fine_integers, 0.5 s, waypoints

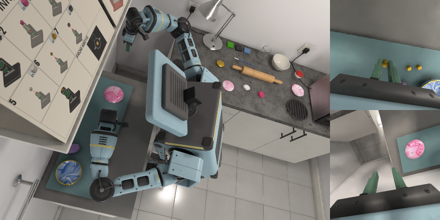R 499 -337 255, 0 0 -100, 0 100 0, 38. L 444 130 90, -1 0 -100, 0 100 0, 17. Camera 313 527 1250, -10 -48 -87, -94 -25 24
49913,-33681,25488,-22,31396,-5,3826,44362,13005,9007,42,-31345,-64,1670

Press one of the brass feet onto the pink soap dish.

49904,-33643,25516,-5,31395,-38,3826,46946,-6117,8866,40,-31381,10,0
